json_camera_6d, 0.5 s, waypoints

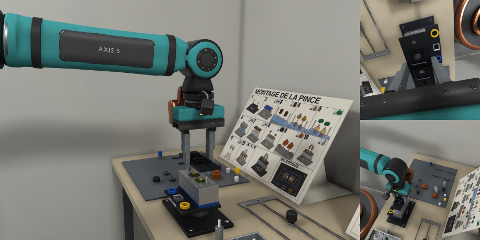R 42 87 686, 0 98 20, -93 8 -36, 47. Camera 364, -1 -98 -19
{"arm": {"position": [0.042, 0.087, 0.686], "rotation": [0.373, 0.186, -0.909, -0.928, 0.079, -0.364], "gripper": 0.047}}

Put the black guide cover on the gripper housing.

{"arm": {"position": [0.042, 0.094, 0.685], "rotation": [0.372, 0.181, -0.910, -0.928, 0.077, -0.364], "gripper": 0.037}}
